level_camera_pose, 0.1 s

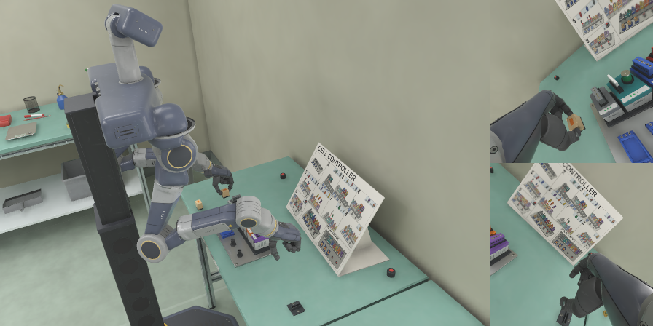R 42 843 939, 0 100 0, 89 0 46, 26, tips 15 19 124, 15 75 126, 6 43 74, -10 40 66, -21 39 60. L -170 906 1406, -1 100 6, -89 2 -46, 11, tips 15 -29 124, 15 -66 125, 7 -45 62, -10 -43 56, -22 -42 51. Base. Camera 986, -5 49 87, 100 9 0
R511711485500600500589500546026t500500500i500500500m500500500r500500500l500500500 L457726602499600506411502454011t500500500i500500500m500500500r500500500l500500500 B500500500

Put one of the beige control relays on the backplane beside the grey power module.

L451724591502600508410505456000t502481494i503520494l501500500
